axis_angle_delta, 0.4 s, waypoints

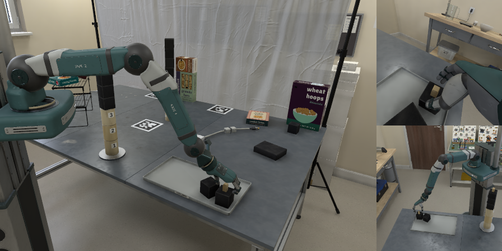R 715 -61 90, 21 37 -91, 77 -64 -8, 58, tips 15 9 125, 21 83 126, 3 82 126. Base. Camera 394 -917 730, 17 90 -39, 98 -18 1

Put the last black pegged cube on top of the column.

rotation: 0.79 -0.09 0.61 0.1; gripper: 7.6; thumb: 0.0 -0.8 0.0; index: 0.0 0.9 0.0; middle: 0.1 1.0 -0.1
base: 0.0 0.0 0.0
